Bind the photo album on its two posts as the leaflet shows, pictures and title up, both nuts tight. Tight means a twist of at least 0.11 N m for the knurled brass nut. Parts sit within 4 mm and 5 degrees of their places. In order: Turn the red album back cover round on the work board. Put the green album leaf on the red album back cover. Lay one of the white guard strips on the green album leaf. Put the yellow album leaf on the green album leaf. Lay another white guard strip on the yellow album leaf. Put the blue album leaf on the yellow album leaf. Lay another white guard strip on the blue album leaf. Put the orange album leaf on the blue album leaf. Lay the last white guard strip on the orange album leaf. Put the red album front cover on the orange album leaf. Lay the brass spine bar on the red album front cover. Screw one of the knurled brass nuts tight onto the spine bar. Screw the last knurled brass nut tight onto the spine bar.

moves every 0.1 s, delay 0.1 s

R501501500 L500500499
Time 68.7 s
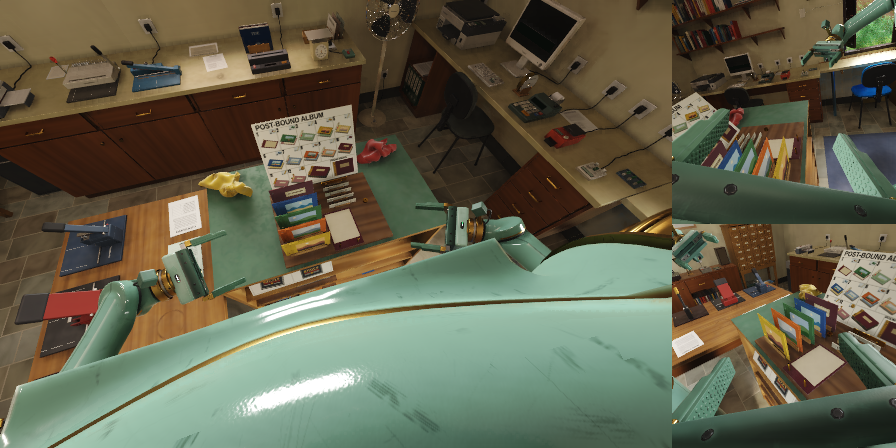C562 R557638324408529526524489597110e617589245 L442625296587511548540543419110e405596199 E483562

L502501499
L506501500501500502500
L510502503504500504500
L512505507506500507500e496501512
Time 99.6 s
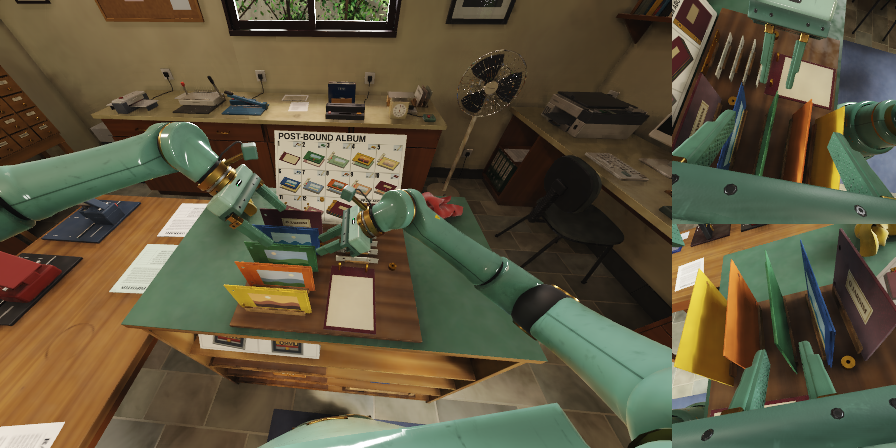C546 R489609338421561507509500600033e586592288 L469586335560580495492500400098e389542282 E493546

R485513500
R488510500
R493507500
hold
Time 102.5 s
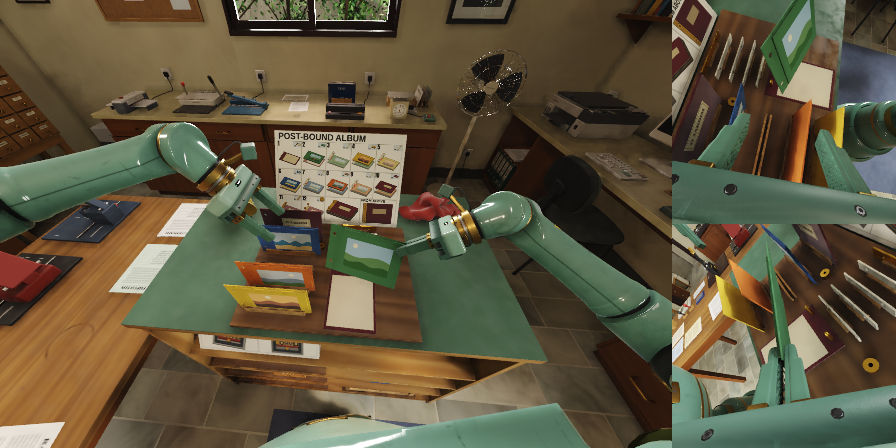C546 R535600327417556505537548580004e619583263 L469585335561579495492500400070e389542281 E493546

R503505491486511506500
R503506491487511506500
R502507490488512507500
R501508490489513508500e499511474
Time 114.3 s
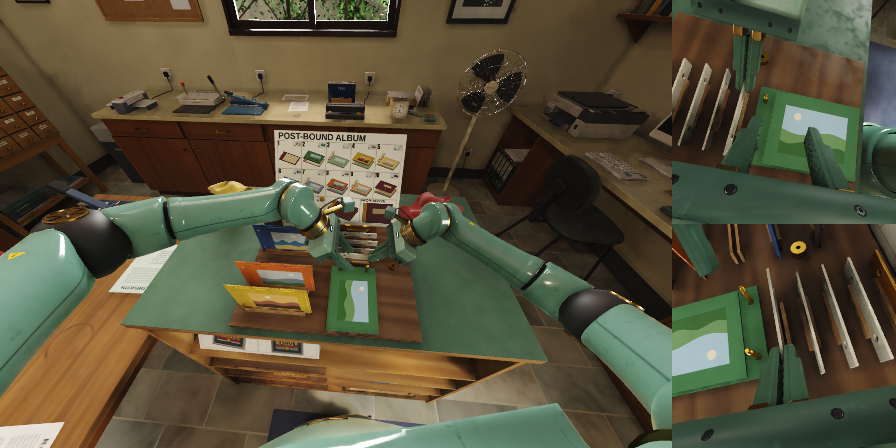C546 R526628345435576505511503599003e603585283 L510613331556583495492500400045e418556296 E493546

R498487490489511505500 L500500500
R498488489488512505500 L500499500501502500500
R498488488487513505500 L500498500504505500500
R497488489487513505500 L500496500508507500500
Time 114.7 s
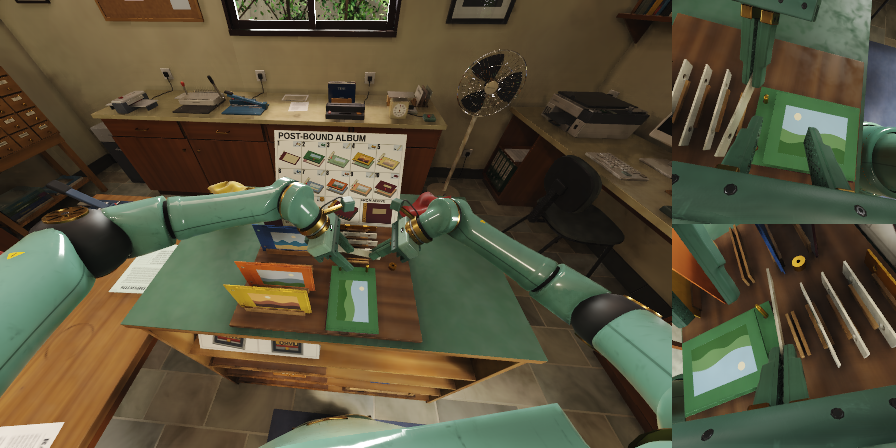C546 R525622341431572505527521594003e606586279 L510612332556583495490501401045e418555296 E493546

R497488489488512506500 L500493500511510499500
R498488489488512506500 L500492501512511499500
R499488489487512505500 L500492501513512500500
R498487489487512505500 L500492500513512500500
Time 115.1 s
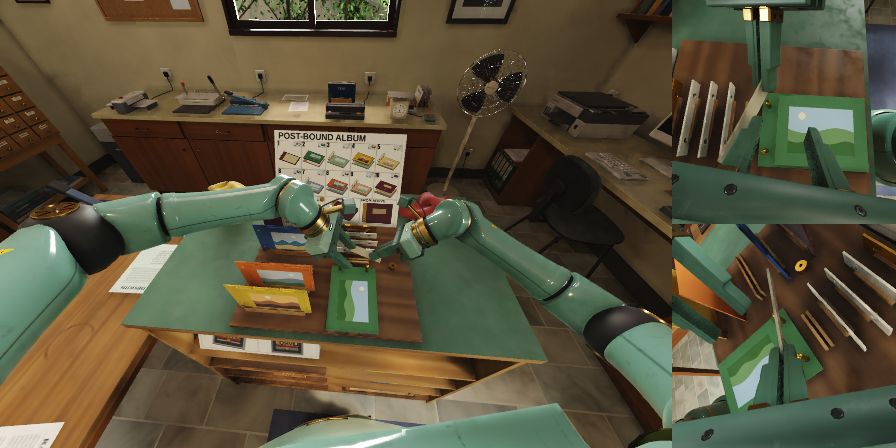C546 R524616336426567505542540581003e608587275 L510609332556583500475517405045e416553296 E493546

R497488489488512505500 L500491501513512500500
R498488490488512505500 L500491500512512499500
R499488490488512506500e502505488 L500492500512512499500
R498488489487513506500 L500491501513513500500
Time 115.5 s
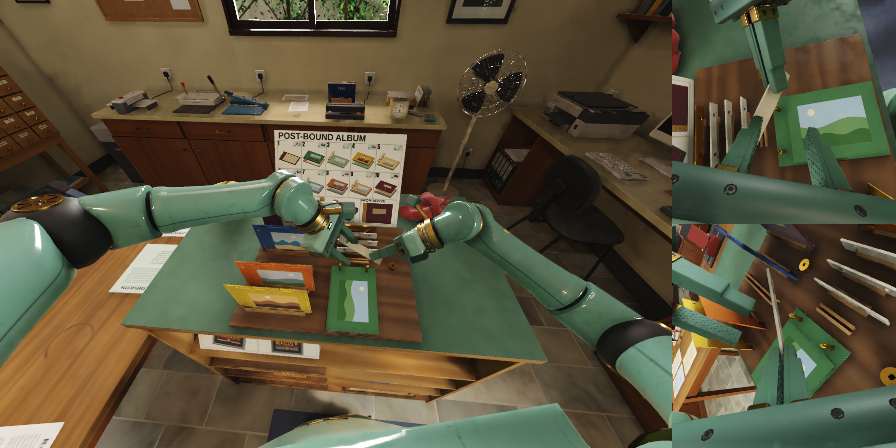C546 R523611332422562508552557563003e610589270 L510605332557582506458535416045e414550295 E493546

R498488489487513505500 L500491501513513500500
R498488490488512505500 L501492500513512499500
R498488491488512505500 L501492500512512499500
R498489490488512505500 L500491500512511500500
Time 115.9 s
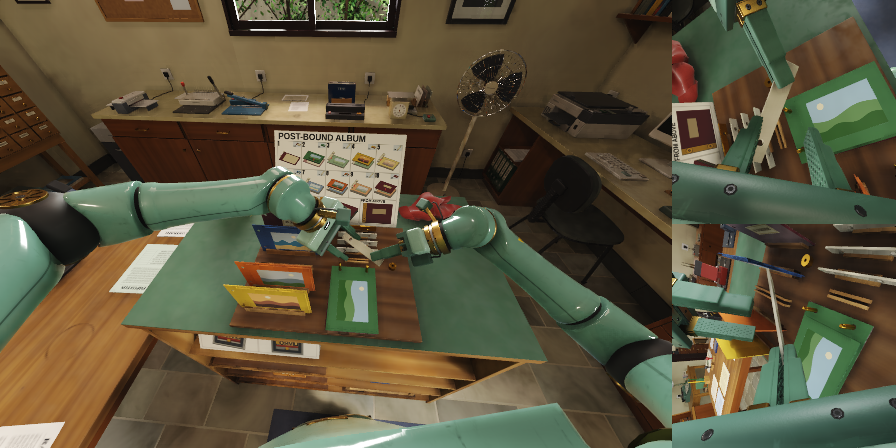C546 R522605328419557512557572540003e611591265 L511601332559580511444550434045e412548295 E493546

R499491491490510505500 L500493500510509500500
R499494494493507504500 L500496499507507500500
R499497497496504502500 L500498500504504500500
hold
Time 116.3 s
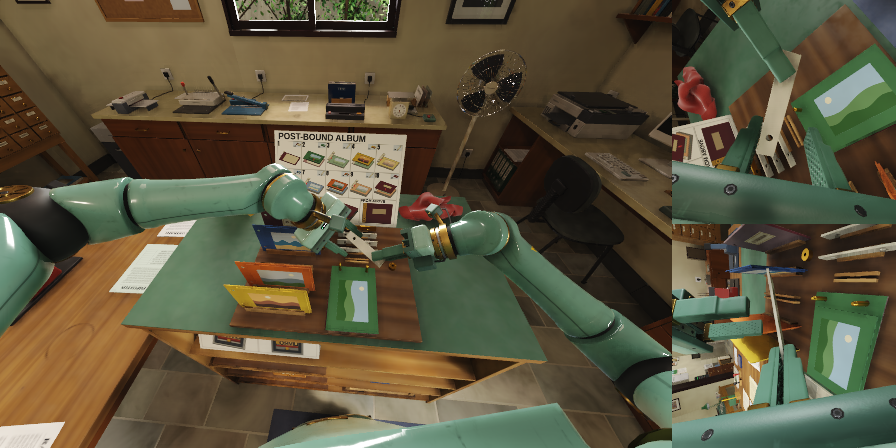C546 R522601325417554516556580522003e611592262 L511598333560578514436558449045e411546295 E493546

hold
hold
L504503500
L508505501
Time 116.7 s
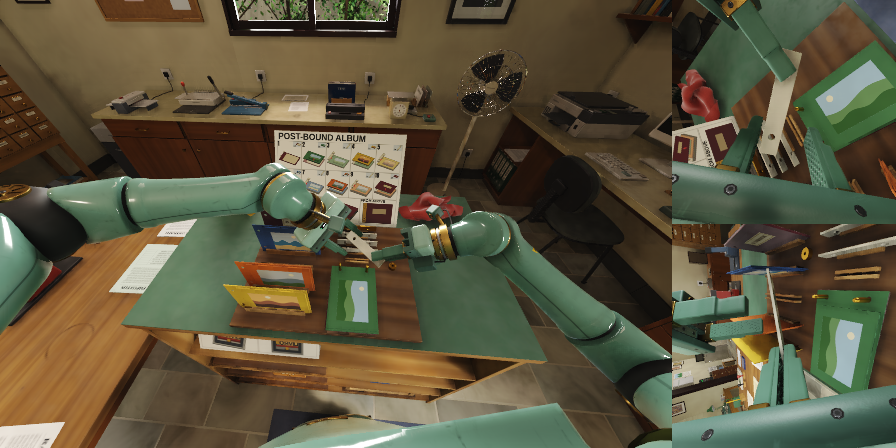C546 R522601325417554516556580521003e612592262 L511598333561578514436558449045e412547295 E493546

L513508502
L515510502
L512509502
R500500499 L506506501
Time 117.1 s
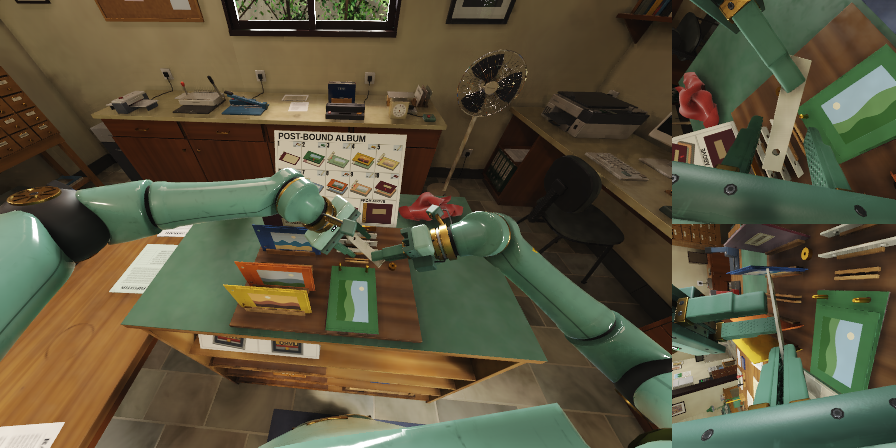C546 R522601325417554516556580521003e611592262 L517602334561578514436558449045e417549297 E493546

L502504500
hold
hold
L500500500500501500500
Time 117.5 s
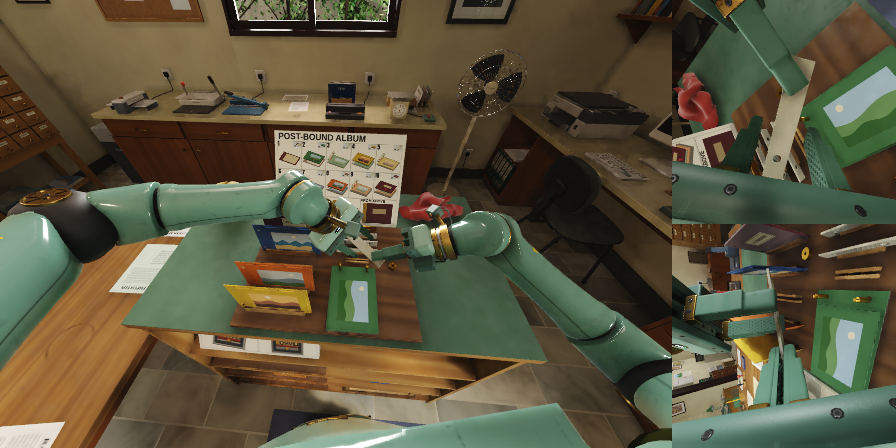C546 R522601324417554516556580521003e612592262 L517602334561578514436558449045e418549297 E493546

hold
L500501499
L500501499500500500460
R500501500 L500501499500500500460
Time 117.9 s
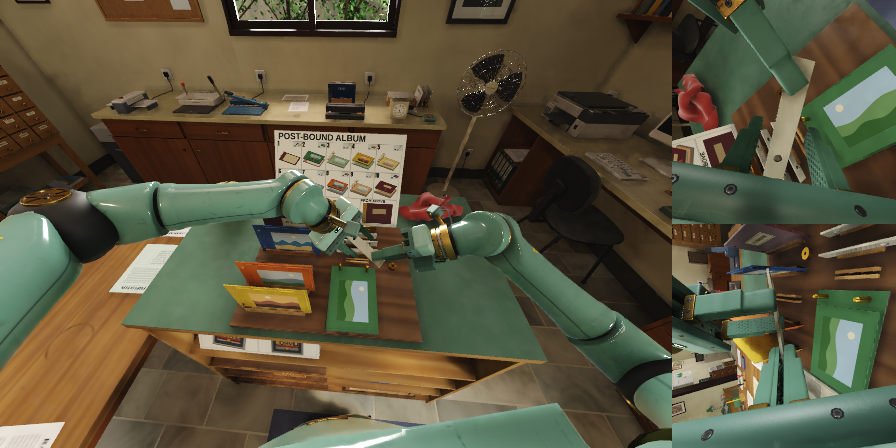C546 R522601324417554516556580521003e612592262 L517602334561578513436558450041e418549297 E493546

L500501500500500500460
hold
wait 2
R500501499500500500529
hold
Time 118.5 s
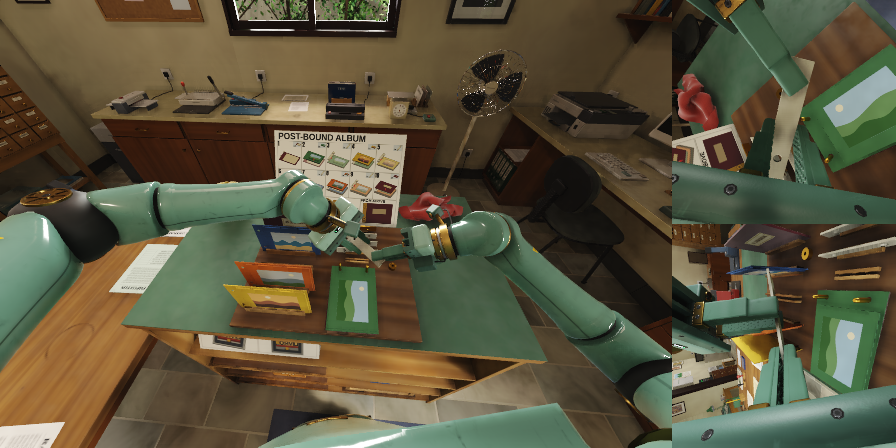C546 R522601324417554516556580521003e611592262 L517602334561578513436558450021e418549297 E493546

hold
hold
R502499500
R506497499
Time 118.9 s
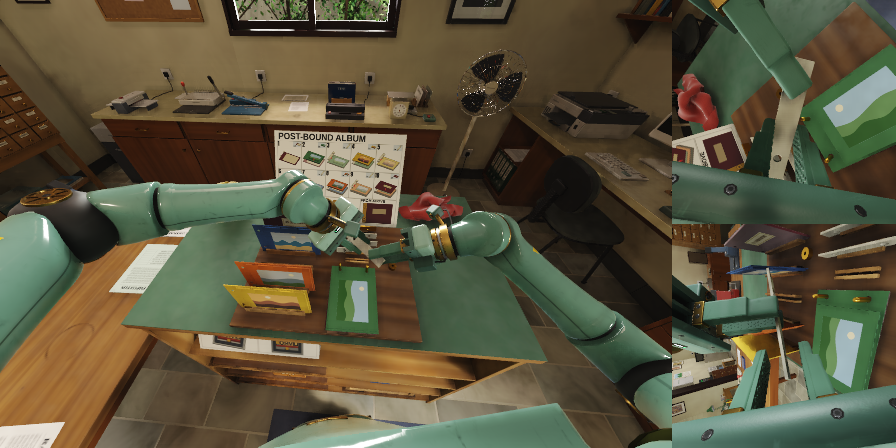C546 R522601324417554516556580521032e612592262 L517602334561578513436558450021e418549297 E493546

R511494497501499500500 L500501499500499500500
R516491495502498500500 L499503499499497501500
R517492493505496499500 L498506499497495503500
R512498491508493498500 L498510498495491505500
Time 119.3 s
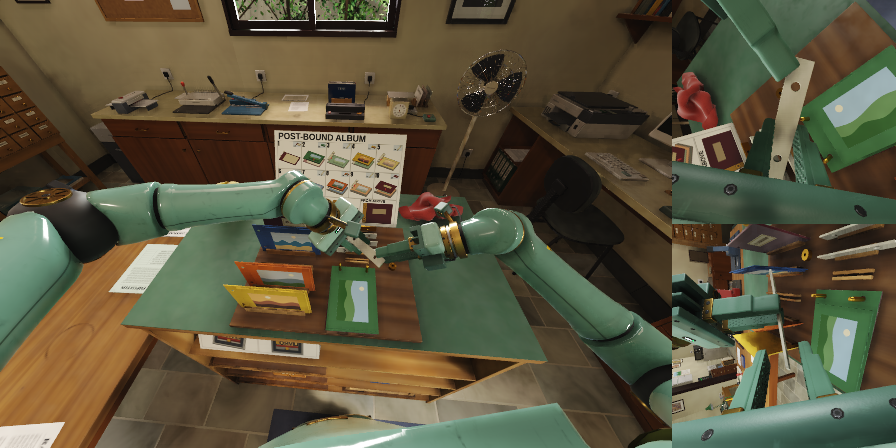C546 R527598323417554515556579524032e617588259 L517603334559579514437557447021e418549297 E493546

R508503491511491497500 L497512497493487507500
R506504491513489497500 L496514496492486509500
R505505490514488497500 L495515496492485509500
R505506490514488497500 L496514496492485509500
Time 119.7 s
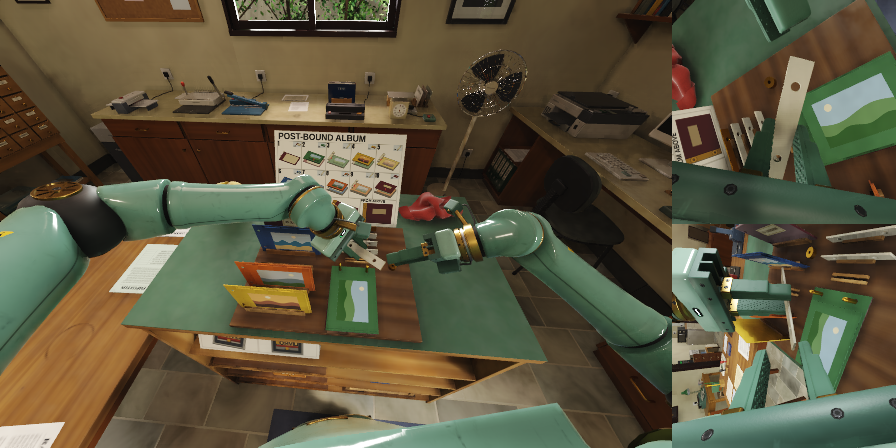C546 R531598319418555513554571546032e620585256 L516608333548587515443544430021e423547299 E493546

R505506490514489497500 L496514496492486508500
R505505490514489497500 L495514496492486508500
R505505490514488497500 L495514496492485509500
R505505490514488497500 L496514496492485509500
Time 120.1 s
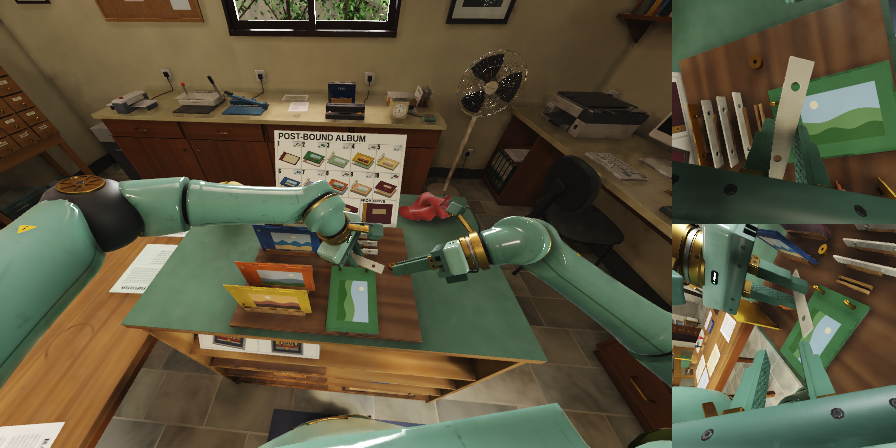C546 R533600315418557511547556568032e624581253 L514614331533593513456528414021e430546300 E493546

R505506490514489498500e505495493 L496514495491485509500
R505506491514489498500 L496514494491486508500
R504506490514489497500 L496513495492486508500
R504505490514488497500 L496513495492486509500
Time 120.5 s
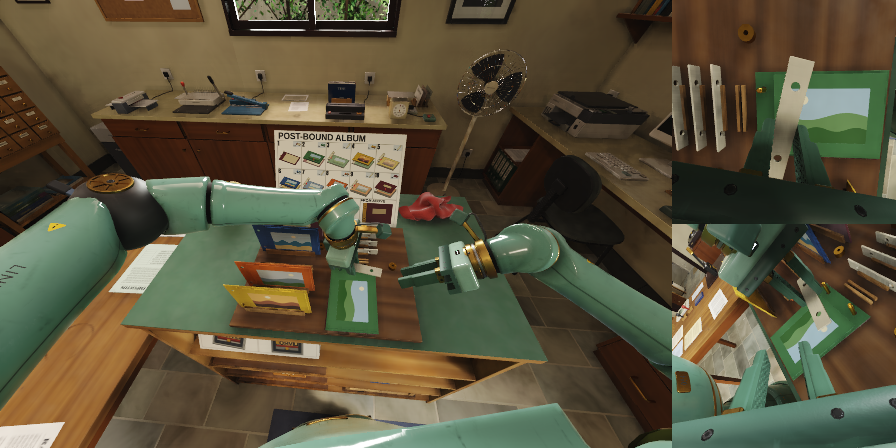C546 R535602311419558509536537586032e626579250 L512620329519598507474511404021e437547300 E493546

R505505490514488497500 L497511495493488507500
R506506490514489497500 L498508496495491505500
R505506490514489497500 L498505498498495503500
R504505491514489497500
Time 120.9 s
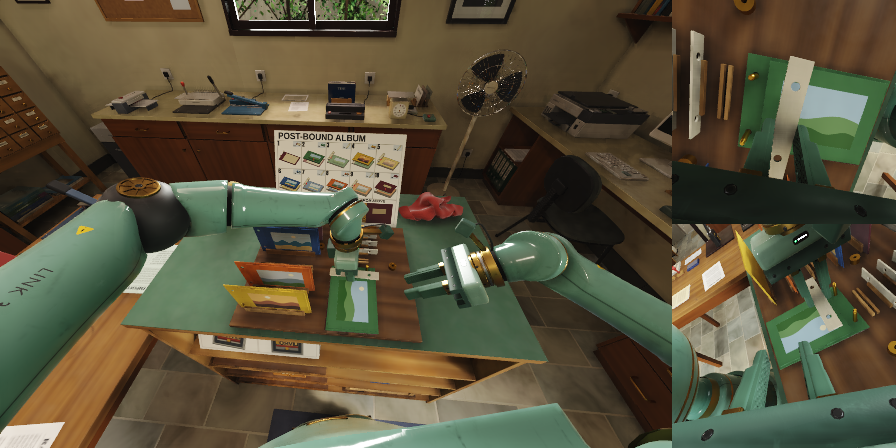C546 R538604307420560507521516597032e629575247 L511624328509600500490501400021e442548300 E493546

R504505492511491497500
R503504495508494498500
R501502497504496499500
hold
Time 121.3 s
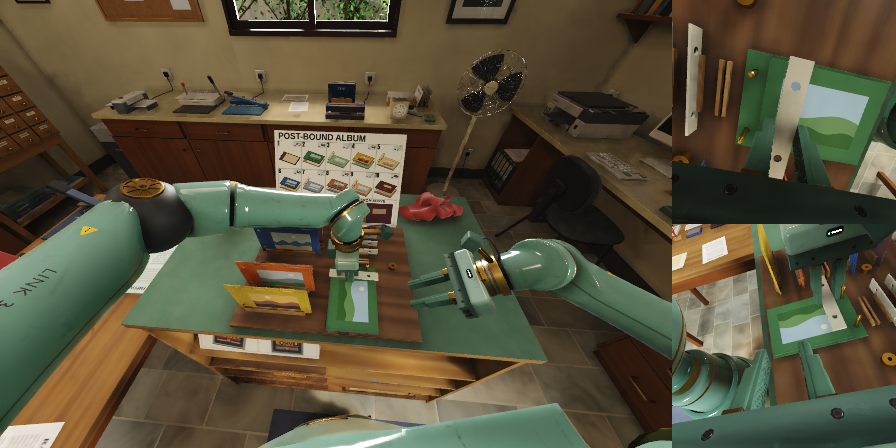C546 R539606304422562507509500600032e630572246 L510624328509600500491501400021e442548300 E493546

hold
R500501500500500500500
hold
hold
L500502503
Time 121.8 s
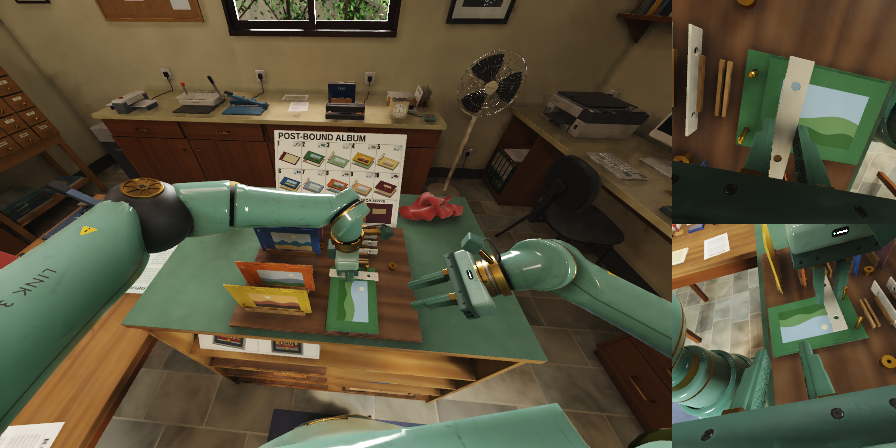C546 R539606304422562506508500600032e630572246 L510624328509600500491501400021e442548300 E493546

L501503508499500500500
L501504514499500499500
L501504519
L501505520500500499500
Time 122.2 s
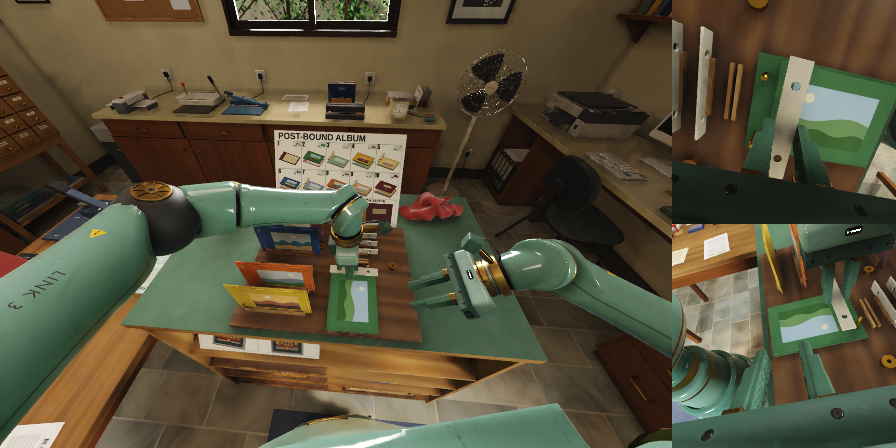C546 R539606304422562506508500600032e630572246 L511625333509600499491500400021e445550300 E493546

L502505516500500499500
L501505511
L500506505
L500509502
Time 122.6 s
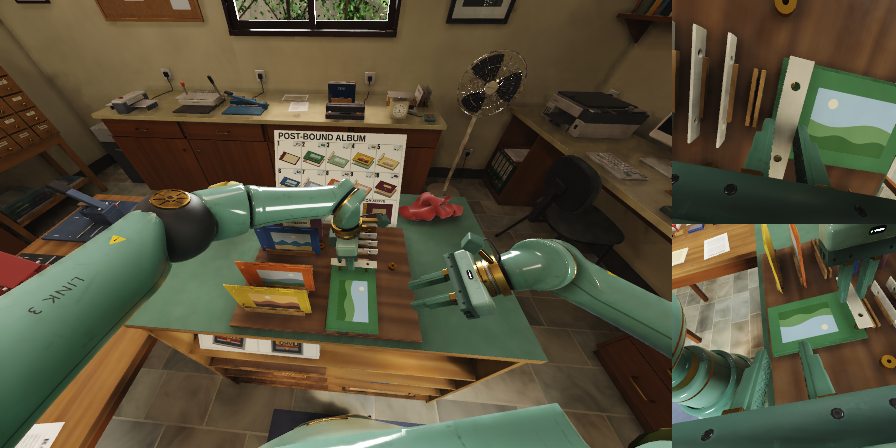C546 R539606304422562506508500600032e630572246 L511627339510599499491500400021e449552299 E493546

L500511500
L500513500
L500514500
L500512500
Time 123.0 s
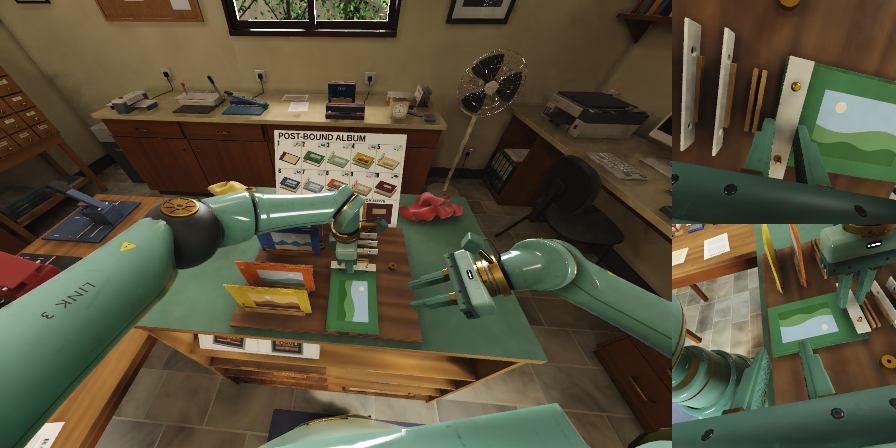C546 R539606304422562506508500600032e630572246 L511632339510599499490500400021e450555298 E493546

L500508499
L500504499
hold
hold
L500501500500500500514
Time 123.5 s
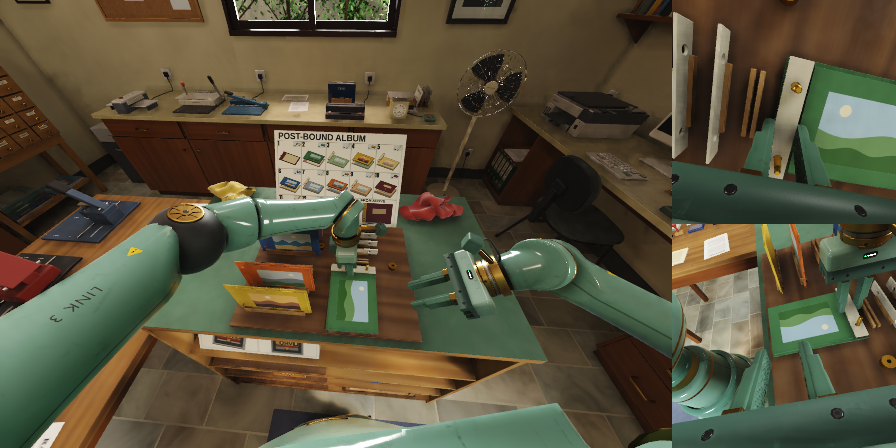C546 R539606304422562506508500600032e630572246 L511634339510599499490500400021e451556298 E493546

L500501500500500500505
hold
hold
L499499500
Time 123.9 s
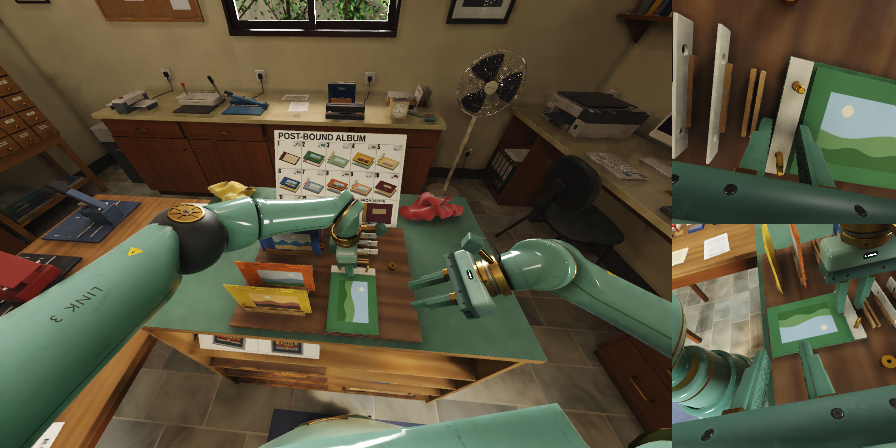C546 R539606304422562506508500600032e630572246 L511634339510599499490500400026e451556298 E493546

L499494500
L500484500500500499500
L500473500500500497500
L499464500499500494500
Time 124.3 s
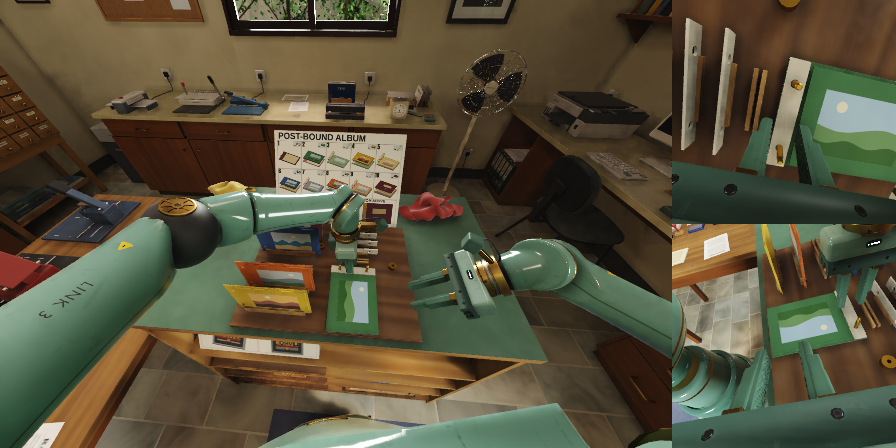C546 R539606304422562506508500600032e630572246 L511627339512599499491500400026e447552299 E493546

L498457500499500490500
R497501500 L496454501499499487500
R493501500 L494453501498499485500
R483501501 L487458499498500485500
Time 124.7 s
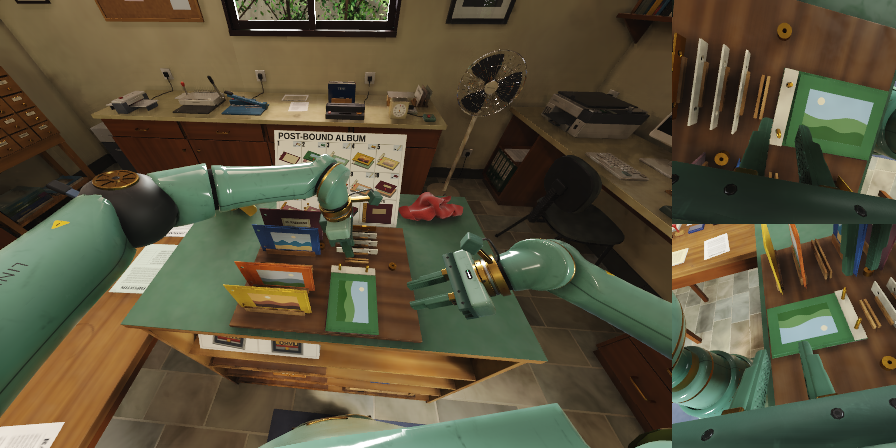C546 R538606304422562506508500600032e630573247 L510607339529596498491500400026e433544300 E493546

R468501502 L476466498499500487500
R457501503e474533525 L465474497499500488500
R452500503 L457481497499500489500
R450500503 L454484496498500491500
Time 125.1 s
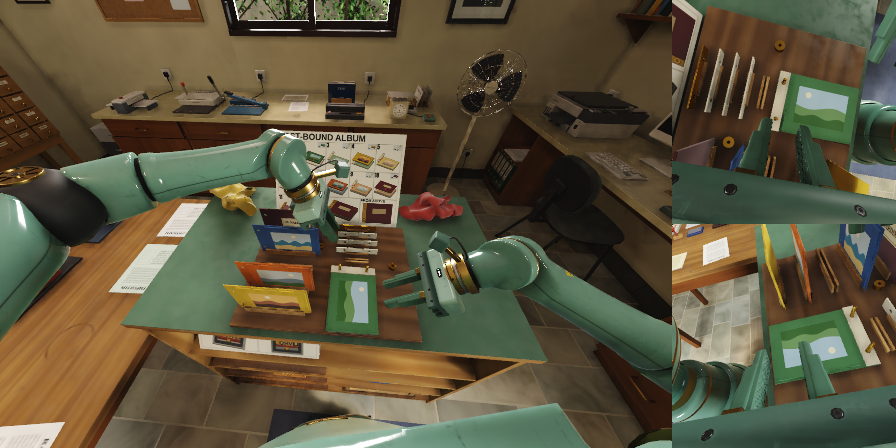C546 R521606305422562506508500600032e619586257 L496594338546589497491501400026e412543296 E493546

R449500504 L455484495498500491500
R450500504 L456485496499500491500
R452501504 L456486496499500491500
R459501503501500501500 L462488496499500493500
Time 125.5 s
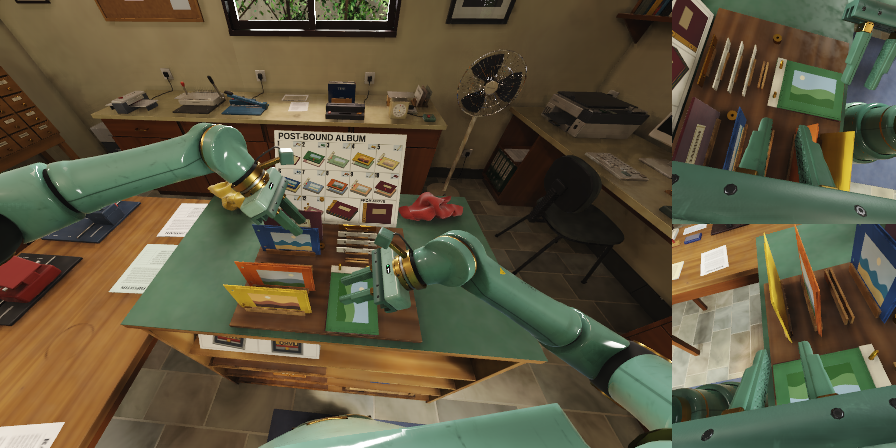C546 R499606307422562506508500600032e602596270 L477587336558582496492501400026e394543286 E493546

R472501501 L474492497499500495500
R485501500 L487496498499500497500
L495499499
hold
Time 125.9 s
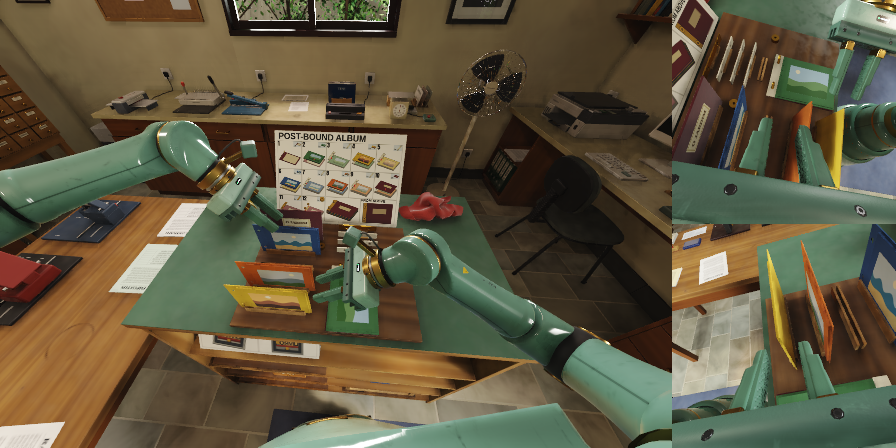C546 R490606307421561506508500600032e594599274 L469585336562579495492500400026e389544281 E493546

hold
R500501500
R499502500
R496504500e494503500
R492508500500501500500
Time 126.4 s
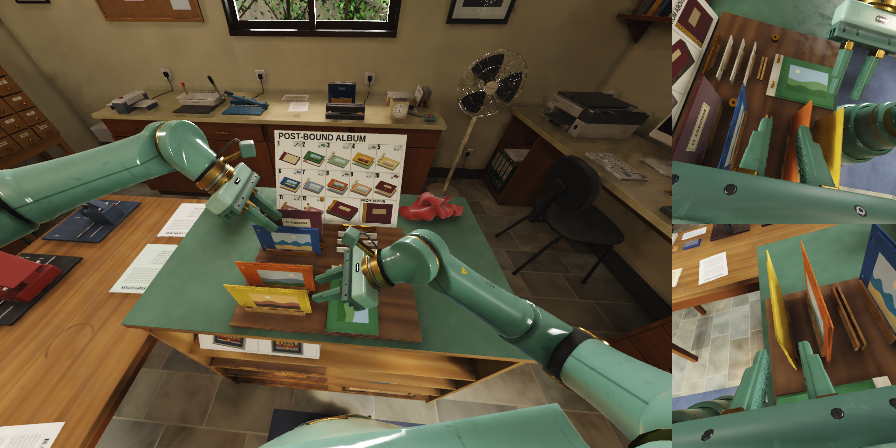C546 R490607308421561507508499600032e593600273 L469585336562579495492500400026e389544281 E493546

R486512501
R484514501
R484513501
R487511501
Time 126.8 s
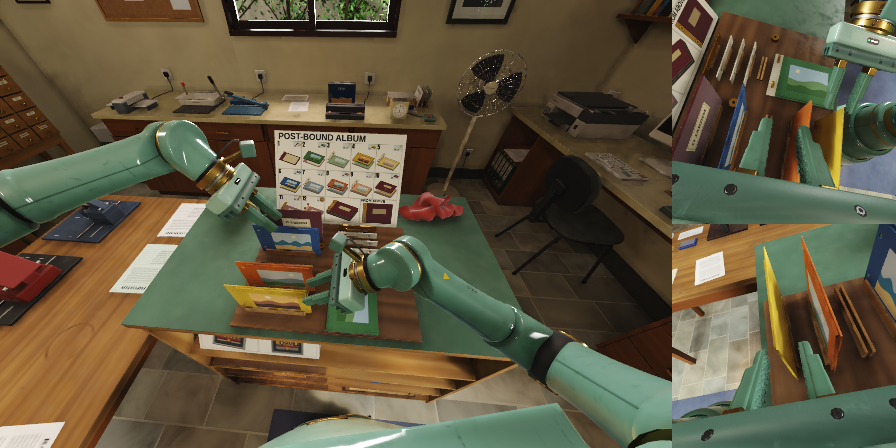C546 R483612308421561507509500600032e588603273 L469585336561579495492500400026e389544281 E493546

R491507501
R495504500
hold
hold
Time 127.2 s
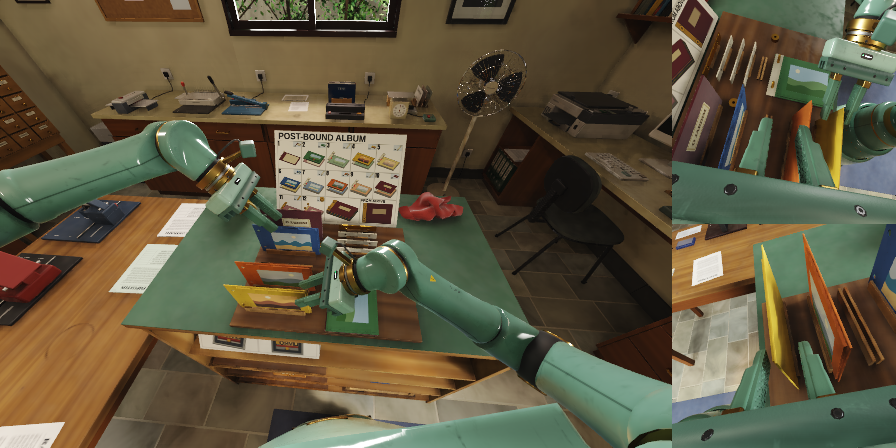C546 R481614308421561507509500600032e585603273 L469585336562579495492500400026e389544281 E493546

hold
R501502500499500499468 L500501499500500500540
L500501499500500500540
R500501500500500500500 L500501500500500500536
hold
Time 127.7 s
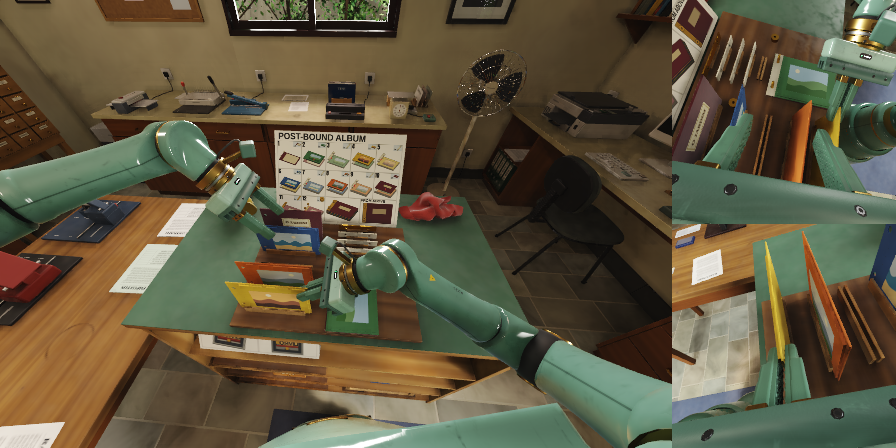C546 R481614309422562507509500600005e585603273 L469585336562579495492500400070e389544281 E493546

R500498499
R500493499
R505487499
R514481498
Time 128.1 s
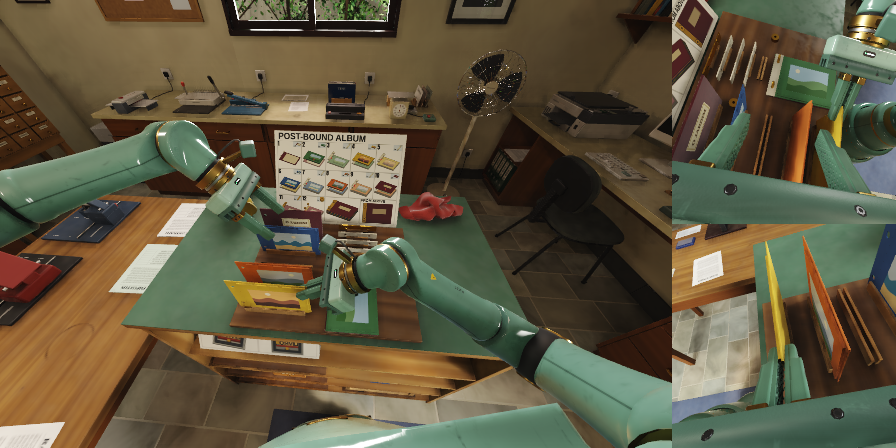C546 R482611308422562507509500600004e586602275 L469585336562579495492500400070e389544281 E493546

R526481497499501500500
R539485495498501500500
R548490493496502501500e540487482
R552493492493504501500e543485475
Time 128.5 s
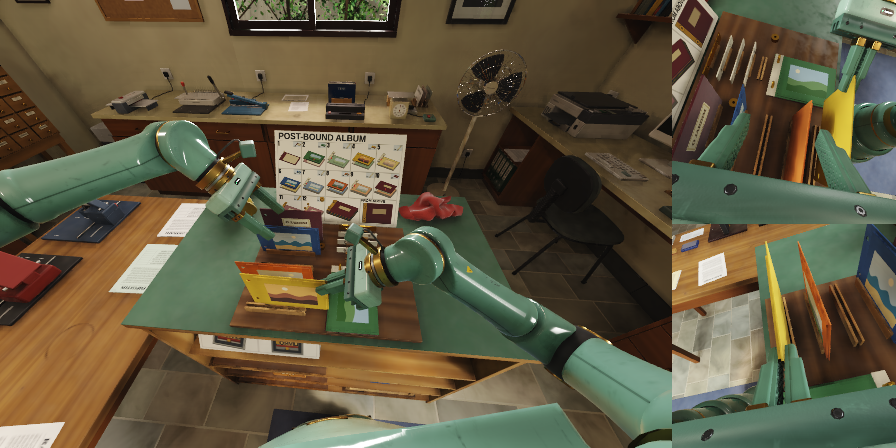C546 R497603307422562507511503599004e600597271 L469585336562579495492500400070e389544281 E493546

R553495491491505501500e543481472
R552496491491505501500e543476469
R550497491490505501500e539472468
R548497492490506501500e534471468
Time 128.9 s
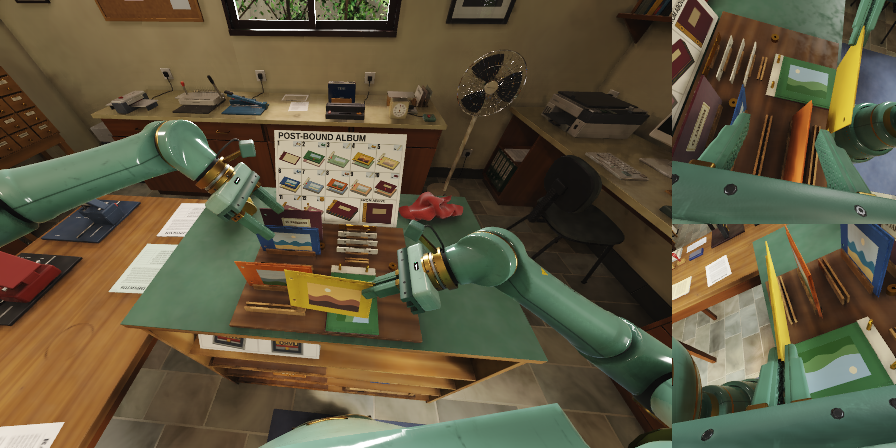C546 R520600303421561505519517597004e618588257 L469584336562579495492500400070e389544281 E493546

R538499495489507502500
R524502500487509503500
R513504504486510504500
R507505506485511504500
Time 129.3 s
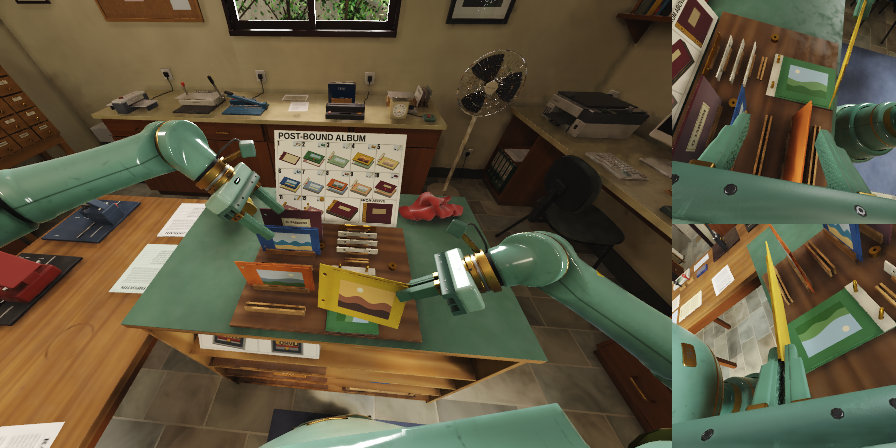C546 R532600302419559504530535589004e625582248 L469584336562579495492500400070e389544281 E493546

R505505507485511504500
R504505507486511504500
R504506506486511505500
R503506504486512506500
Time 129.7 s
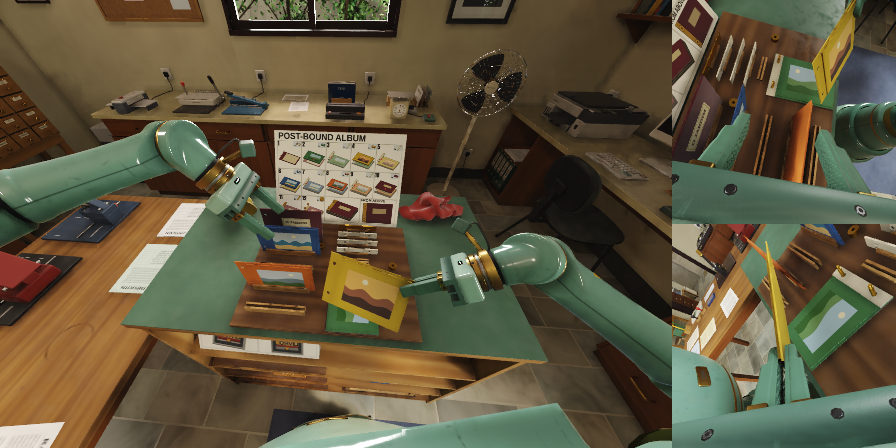C546 R534602305416554505540556573004e623585245 L469584336562579495492500400070e389544281 E493546

R503507503487512506500
R502507502489512507500
R502508500489513507500
R502508500489514507500
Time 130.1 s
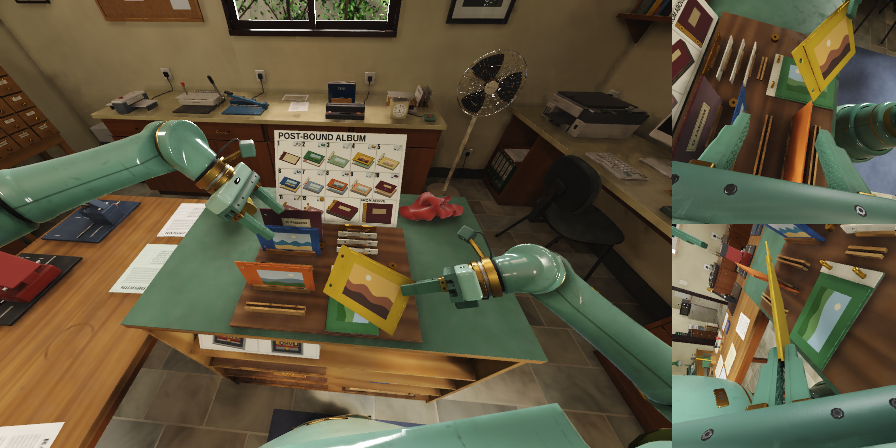C546 R535605306412547512545572552004e620589238 L469584336562579495492500400070e389544281 E493546

R502508499489514508500
R501508499490513508500
R499508497491513508500
R497508494492514509500e481512469
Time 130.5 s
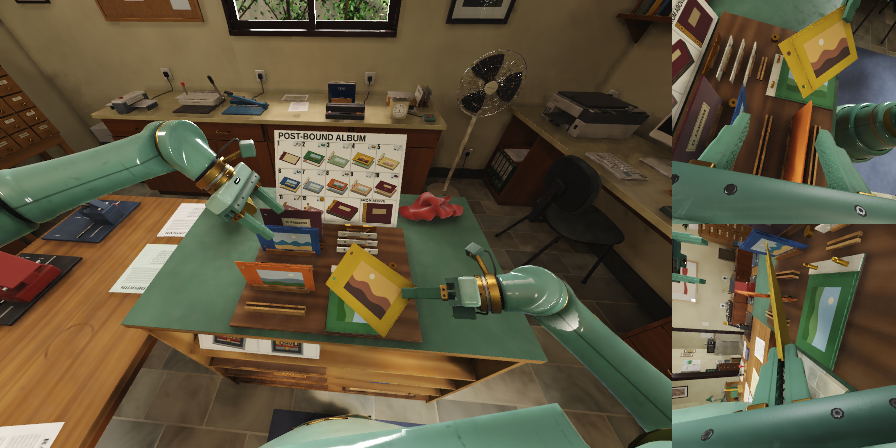C546 R535608305411539523545584531004e615593227 L469584336562579495492500400070e389544281 E493546

R495508492492515509500e477512465 L505502499
R495508491493515509500 L512505498
R495508491493515509500 L524509497500500502500
R494508492493515509500 L538514496500500503500
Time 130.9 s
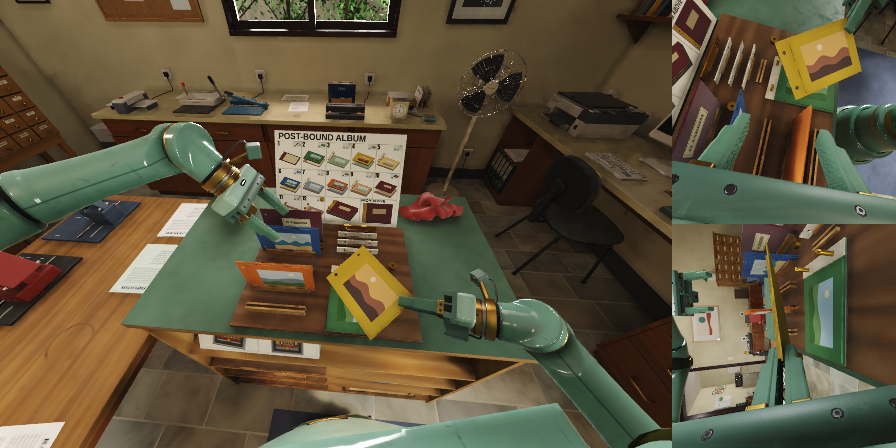C546 R533611302413530540537592511004e605598211 L475586335561579495492499400070e392544284 E493546

R493508492494515509500 L546517495501500503500
R491508492496515510500 L548517495501500503500
R488508492496515510500 L547518495501499502500
R487509492496516509500 L545521495501499502500
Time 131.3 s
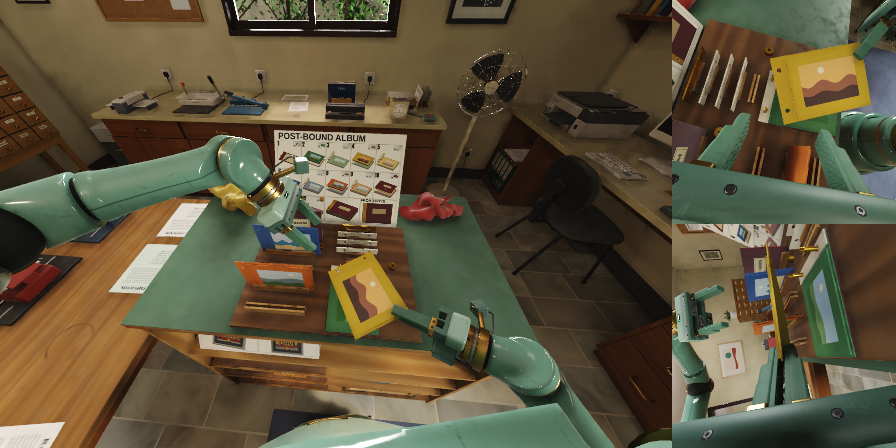C546 R529615299421522557524597497004e590599197 L495594333557582495492500400070e405547292 E493546

R486508492497516509500 L539528495501500502500
R486508492498516509500 L531537496
R485509493498516509500 L521537498
R483509493498515509500 L512528499
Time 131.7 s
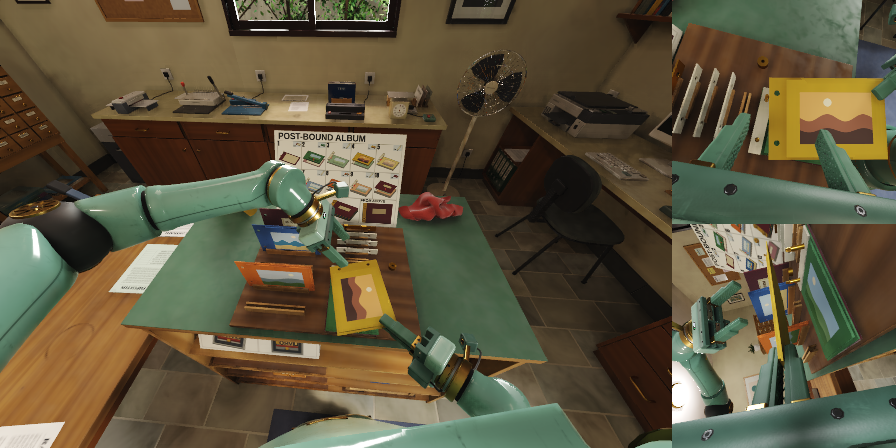C546 R522618295435514574509599489004e570596184 L509607331556583495491500400070e416555295 E493546

R485508494499513508500 L506517500
R489505495499510505500
R494504497499506503500
L500501500
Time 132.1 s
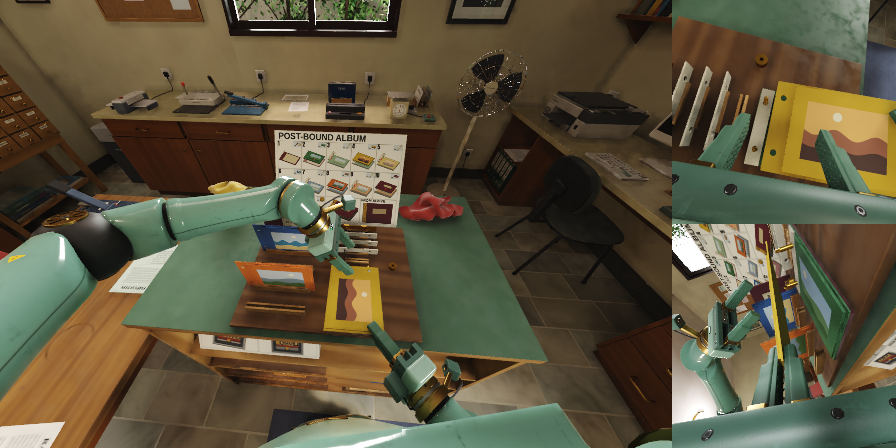C546 R518620293446511583499599486004e556591179 L511611331556583496492500400070e418557295 E493546

hold
hold
hold
R500501503501500500500
